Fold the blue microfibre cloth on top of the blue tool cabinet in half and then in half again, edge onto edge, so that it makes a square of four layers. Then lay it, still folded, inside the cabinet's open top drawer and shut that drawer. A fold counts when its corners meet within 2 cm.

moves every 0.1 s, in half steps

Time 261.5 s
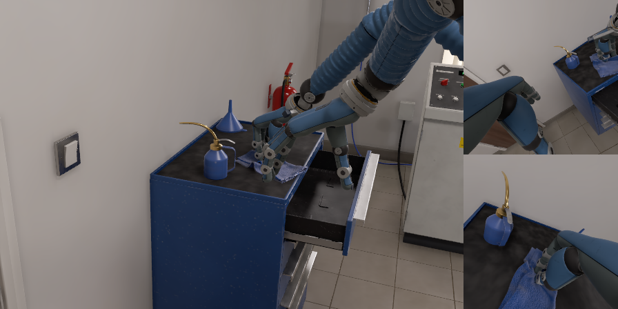C521 R531663659498600502431497573000t527563698i538586701m507584700r478581694e618521583 L548621532500600500594500467154t526517696i537333698m507332700r478331694e576500422

R501504498
hold
hold
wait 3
R502478496
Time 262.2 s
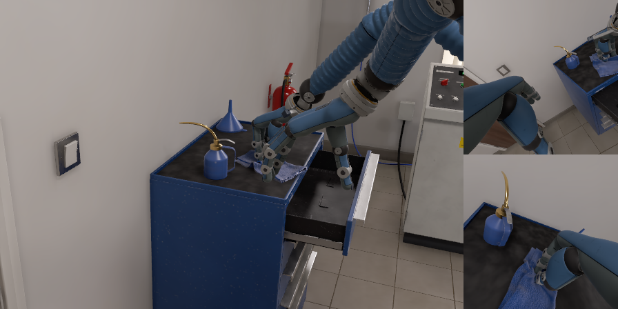C521 R531663659498600502431497573000t527563698i538586701m507584700r478581694e618521583 L548621532500600500594500467154t526517696i537333698m507332700r478331694e576500422

R504460497
R502436496
R504424495
R503414495
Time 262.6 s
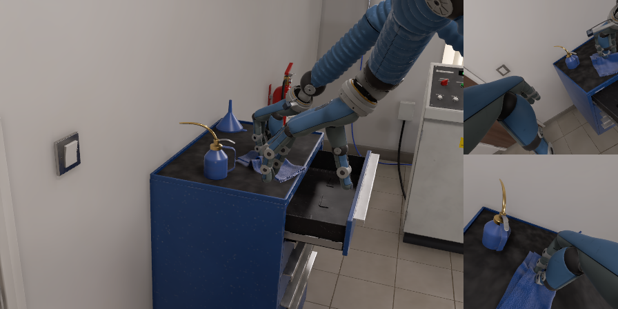C521 R531655659497600503431496573000t527564698i538587701m507584700r478581694e621516582 L548621532500600500594500467154t526517696i537333698m507332700r478331694e576500422

R502414496
R500416496
R498418499
R495418502500500500500
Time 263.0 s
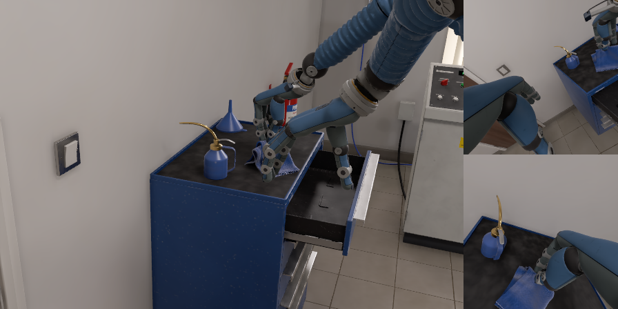C521 R531641659497600503431496573000t527564698i538587701m507584700r478581694e627508580 L548621532500600500594500467154t526517696i537333698m507332700r478331694e576500422

R489420510502500501500
R475428526505500504500
R460438543506500505500
R443458566509500509500
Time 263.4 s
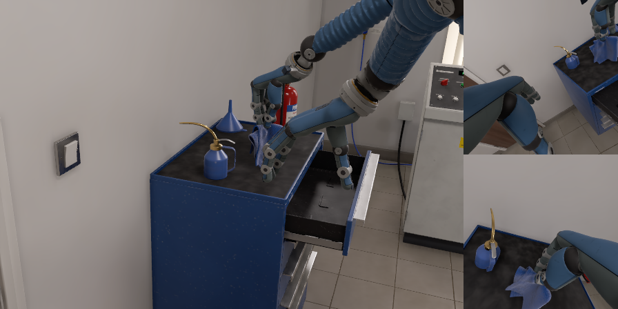C521 R527628663496600505432494573000t527564698i538587701m507584700r478581694e630506581 L548621532500600500594500467154t526517696i537333698m507332700r478331694e576500422

R430478580512500512500
R421490589515500516500
R420494591517500517500
R422490587518500517500
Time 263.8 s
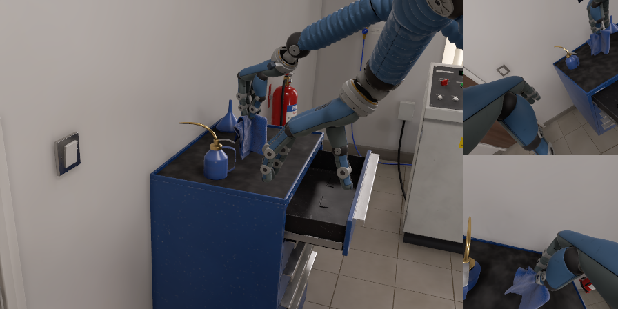C521 R514626679491599511432486572000t527564698i538587701m507584700r478581694e625518589 L548621532500600500594500467154t526517696i537333698m507332700r478331694e576500422

R430490580518500517500
R443492562517500517500
R459494545
R477494525508502511500
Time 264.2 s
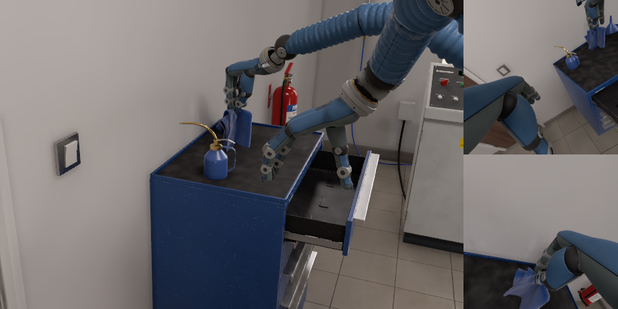C521 R502625692485597518433477571000t527564698i538587701m507584700r478581694e620532594 L548621532500600500594500467154t526517696i537333698m507332700r478331694e577500422

hold
hold
hold
R503496495504500502500
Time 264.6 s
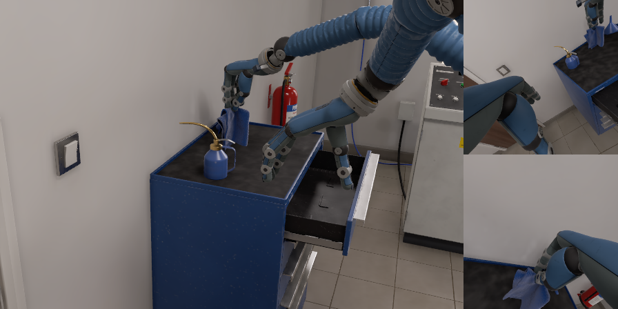C521 R501625694482596520434473571000t527564698i538587701m507584700r478581694e619533594 L548621532500600500594500467154t526517696i537333698m507332700r478331694e576500422

hold
hold
hold
hold
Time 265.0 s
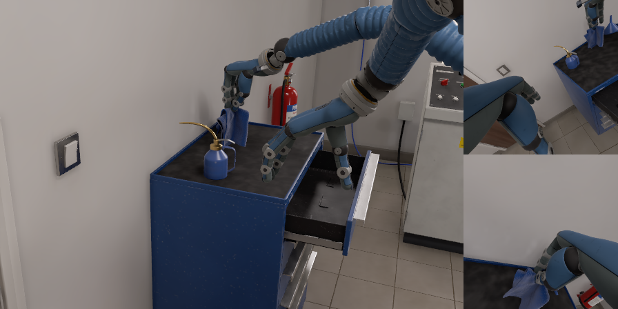C521 R501625694481596521434472570000t527564698i538587701m507584700r478581694e619533594 L548621532500600500594500467154t526517696i537333698m507332700r478331694e576500422

hold
hold
hold
hold
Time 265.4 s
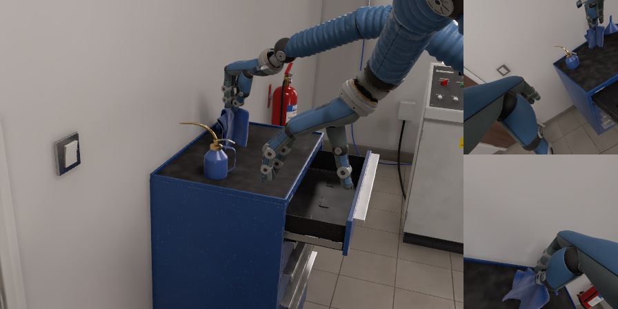C521 R501625694481596521435472570000t527564698i538587701m507584700r478581694e619533594 L548621532500600500594500467154t526517696i537333698m507332700r478331694e576500422

hold
hold
hold
hold
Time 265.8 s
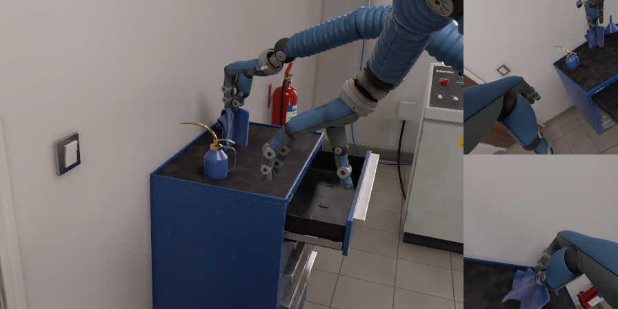C521 R501625694481596521435472570000t527564698i538587701m507584700r478581694e619533594 L548621532500600500594500467154t526517696i537333698m507332700r478331694e576500422

hold
hold
hold
hold
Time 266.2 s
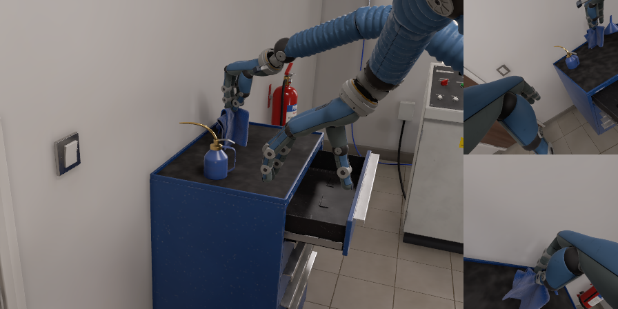C521 R501625694481596521435472570000t527564698i538587701m507584700r478581694e619533594 L548621532500600500594500467154t526517696i537333698m507332700r478331694e576500422

hold
hold
hold
hold
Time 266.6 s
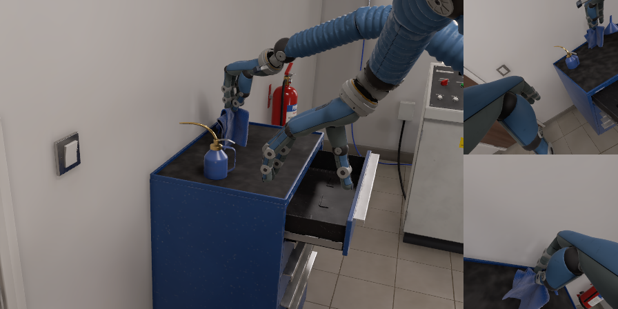C521 R501625694481596521435472570000t527564698i538587701m507584700r478581694e619533594 L548621532500600500594500467154t526517696i537333698m507332700r478331694e576500422

hold
hold
hold
hold
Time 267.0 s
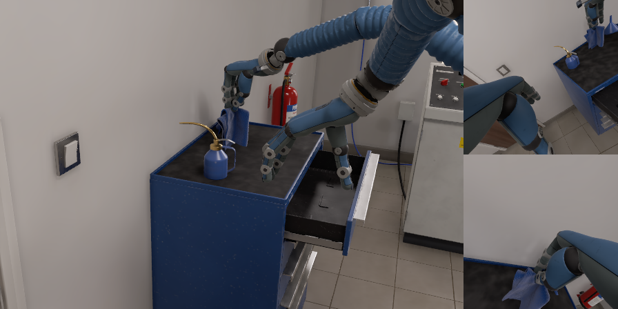C521 R501625694481596521435472570000t527564698i538587701m507584700r478581694e619533594 L548621532500600500594500467154t526517696i537333698m507332700r478331694e576500422

hold
hold
hold
hold
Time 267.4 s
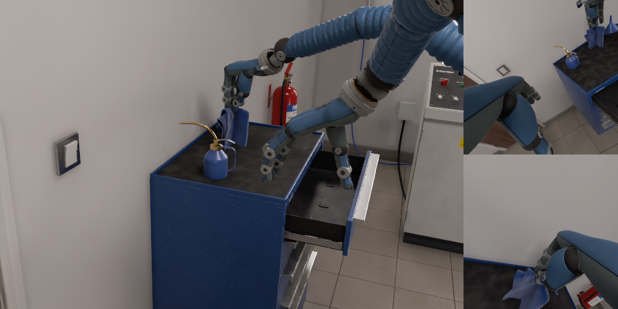C521 R501625694481596521435472570000t527564698i538587701m507584700r478581694e619533594 L548621532500600500594500467154t526517696i537333698m507332700r478331694e576500422

hold
hold
hold
R509512486500498500500
R513526477
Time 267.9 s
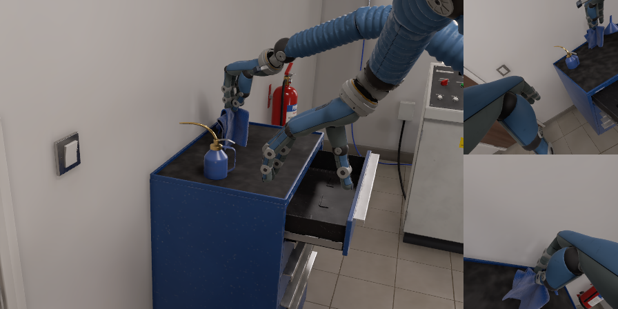C521 R501625694481596520434472570000t527564698i538587701m507584700r478581694e619533594 L548621532500600500594500467154t526517696i537333698m507332700r478331694e576500422

R522536462
R526528453
R533520443
R537512440
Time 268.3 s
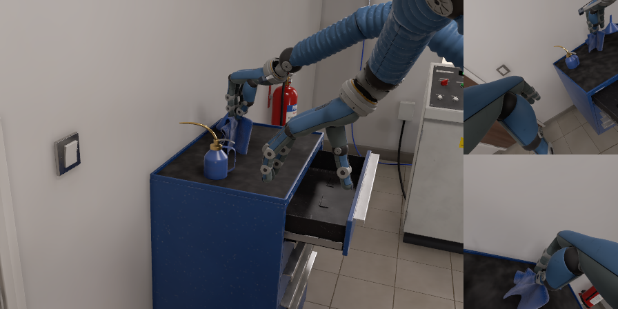C521 R505631688480596521434471570000t527564698i538587701m507584700r478581694e618527588 L548621532500600500594500467154t526517696i537333698m507332700r478331694e576500422

R535512439
R534514441
R534518441
R535516444
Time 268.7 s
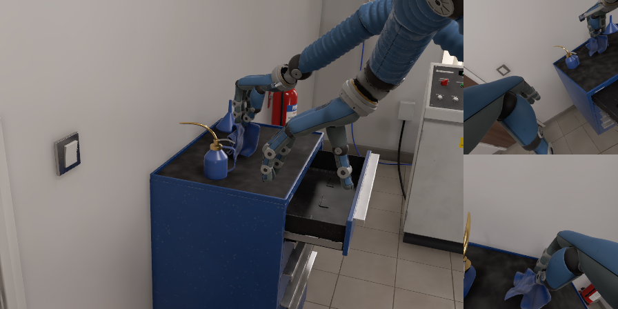C521 R511634678480596521434471570000t527564698i538587701m507584700r478581694e616520578 L548621532500600500594500467154t526517696i537333698m507332700r478331694e576500422

R532514446
R528510454
R517506468
hold
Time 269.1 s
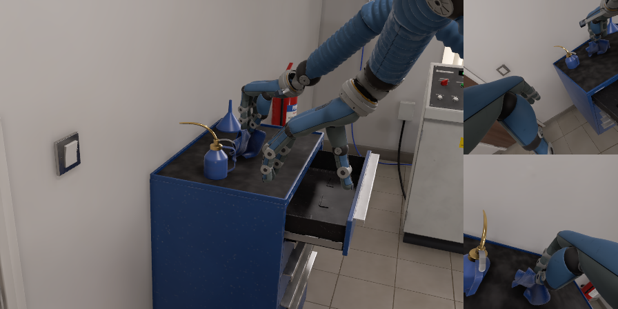C521 R516637670480596521434471570000t527564698i538587701m507584700r478581694e614517571 L548621532500600500594500467154t526517696i537333698m507332700r478331694e576500422

hold
hold
hold
hold
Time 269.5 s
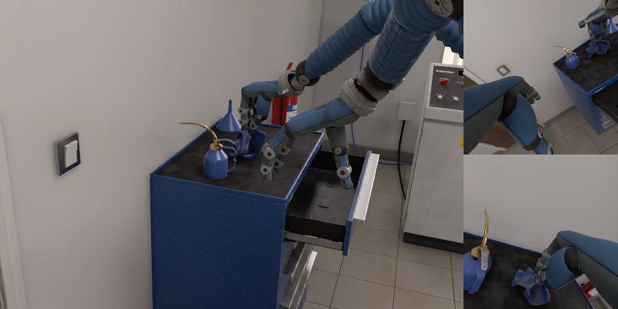C521 R516637670481596520434472570000t527564698i538587701m507584700r478581694e615517571 L548621532500600500594500467154t526517696i537333698m507332700r478331694e576500422

hold
R503494495
R501494494
R501494494
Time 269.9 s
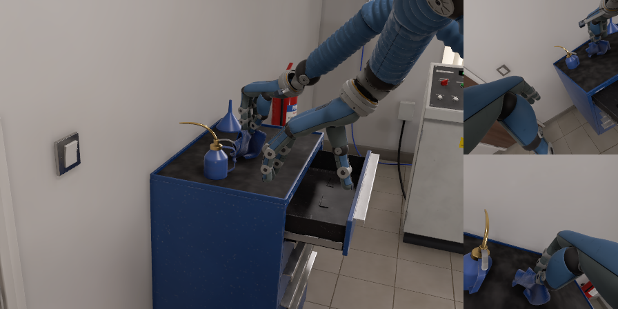C521 R516637670481596520434472570000t527564698i538587701m507584700r478581694e615517571 L548621532500600500594500467154t526517696i537333698m507332700r478331694e576500422

hold
hold
hold
R511474494501496498500
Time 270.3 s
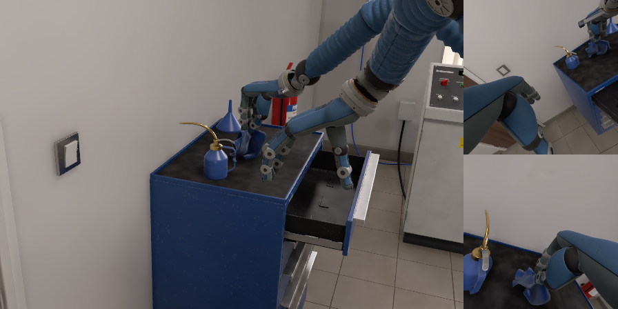C521 R516637669481596520434472570000t527564698i538587701m507584700r478581694e615516571 L548621532500600500594500467154t526517696i537333698m507332700r478331694e576500422

R519452491499490497500
R530430488500484496500
R537424482499480493500
R544430472500474491500
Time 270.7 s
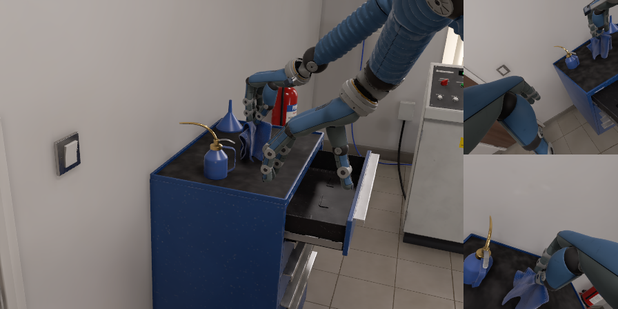C521 R521627667483597519427474563000t527564698i538587701m507584700r478581694e624508575 L548621532500600500594500467154t526517696i537333698m507332700r478331694e576500422

R548440463500466491500
R549456452500458491500
R550470446500454491500
R547480442500454491500
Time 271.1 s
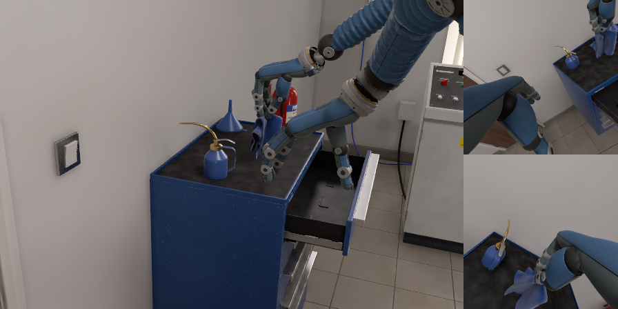C521 R529620660484597518413478543000t527564698i538587701m507584700r478581694e645499588 L548621532500600500594500467154t526517696i537333698m507332700r478331694e576500422

R541484440499454493500
R535486435499452493500
R526488430501452494500e615574631
R517490426502452496500e596588622
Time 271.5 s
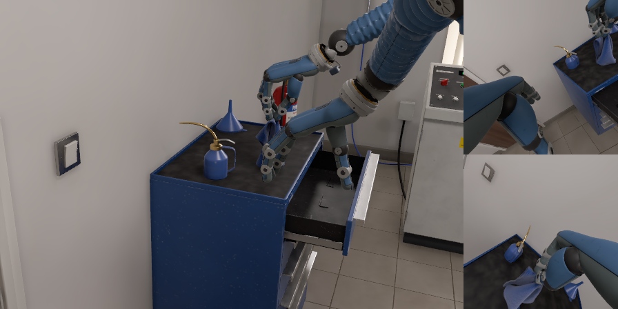C521 R535618649484597516403482517000t527564698i538587701m507583699r478581694e666502605 L548621532500600500594500467154t526517696i537333698m507332700r478331694e576500422

R505492423503454499500e573596609
R493494420503454499500e552602597
R486494416504454500500e531604585
R482496416504452500500e514604575
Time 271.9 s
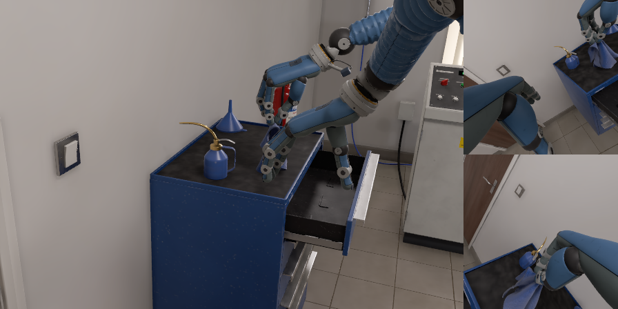C521 R533618636482597515402483489000t527564698i538587701m507583699r478581694e677513618 L548621532500600500594500467154t526517696i537333698m507332700r478331694e576500422

R480496416504452502500t503534486e503602565
R479494417503452504500e492598556
R481494418505454504500e483592547
R481496418505454504500
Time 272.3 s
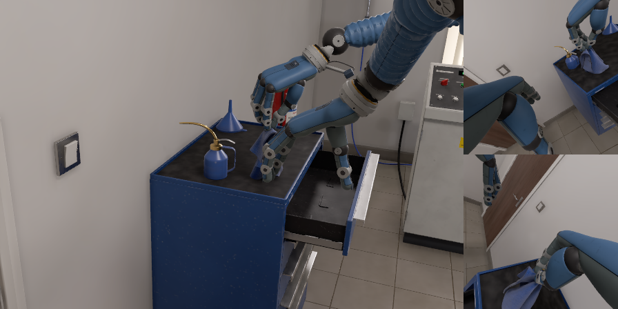C521 R529618622477596514409484461000t527564698i538587701m507583699r478581694e677526626 L548621532500600500594500467154t526517696i537333698m507332700r478331694e576500422

R481496418505454503500
R481498418505454503500
R479496417505454503500
R479498417505454503500
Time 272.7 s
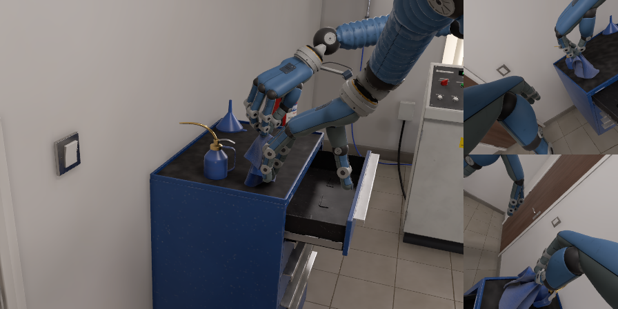C521 R525618608473596512424487437000t528565698i538587701m507583699r478581694e672534629 L548621532500600500594500467154t526517696i537333698m507332700r478331694e576500422

R479498417505454503500
R479502417505454503500
R479506417505454503500
R479520422505454503500
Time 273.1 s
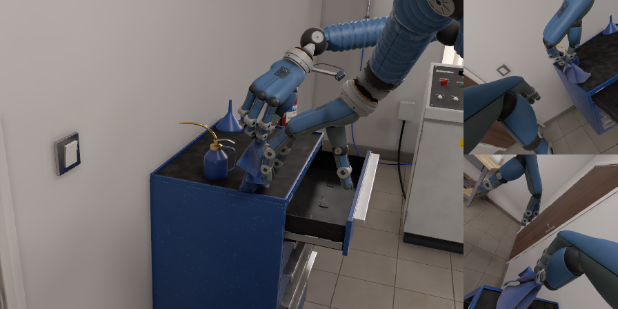C521 R521619594470595508445489417000t528565698i538587701m507582699r478581694e662540628 L548621532500600500594500467154t526517696i537333698m507332700r478331694e576500422

R479534426505456503500
R482554439504460502500
R485568451501466503500
R489578466501472503500
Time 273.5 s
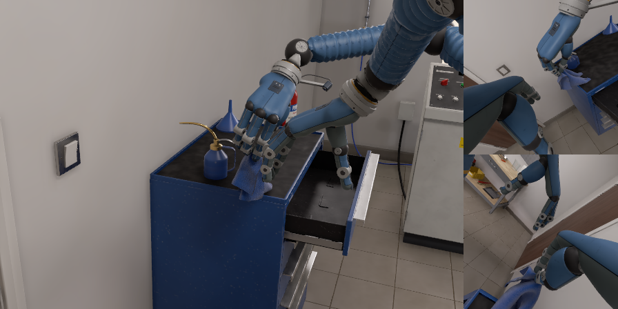C521 R517629584468595503466491406000t528565698i538587701m507582699r478581694e651547626 L548621532500600500594500467154t526517696i537333698m507332700r478331694e576500422

R493584477500476504500
R495584482500480504500
R497582483500482504500e457570493
R497572483501484503500e459562490
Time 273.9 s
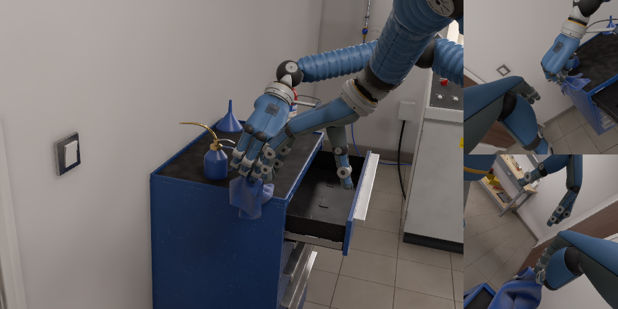C521 R515644581465594499479491403000t528565698i538587701m507582699r478581694e645556626 L548621532500600500594500467154t526517696i537333698m507332700r478331694e576500422

R497558488501486503500e461554489
R497534492e474534490
Re479524493
hold
